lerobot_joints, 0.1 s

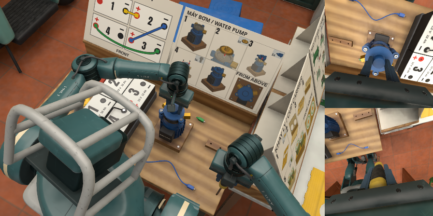R joints 110 79 -71 139 -57 111 -113, 244 -282 327, 0 0 -100, 0 -100 0, 29. L joints 85 9 -81 83 -96 98 -106, 462 -21 194, 0 0 -100, -1 100 0, 34. Torso joints 351. Base. Camera -98 -231 1163, 48 22 -85, 47 -88 3
{"right_j1.pos": 109.7, "right_j2.pos": 79.2, "right_j3.pos": -71.1, "right_j4.pos": 139.2, "right_j5.pos": -57.0, "right_j6.pos": 110.8, "right_j7.pos": -113.3, "right_grip.pos": 26, "left_j1.pos": 85.2, "left_j2.pos": 9.2, "left_j3.pos": -80.6, "left_j4.pos": 83.3, "left_j5.pos": -95.6, "left_j6.pos": 97.9, "left_j7.pos": -106.2, "left_grip.pos": 31, "t1.pos": 350.9, "forward.pos": 0.0, "left.pos": 0.0, "turn_left.pos": 0.0}

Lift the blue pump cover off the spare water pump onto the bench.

{"right_j1.pos": 109.7, "right_j2.pos": 79.3, "right_j3.pos": -71.1, "right_j4.pos": 139.2, "right_j5.pos": -57.0, "right_j6.pos": 110.8, "right_j7.pos": -113.3, "right_grip.pos": 0, "left_j1.pos": 86.8, "left_j2.pos": 8.9, "left_j3.pos": -79.5, "left_j4.pos": 83.1, "left_j5.pos": -94.2, "left_j6.pos": 99.4, "left_j7.pos": -106.0, "left_grip.pos": 0, "t1.pos": 351.0, "forward.pos": 0.0, "left.pos": 0.0, "turn_left.pos": 0.0}
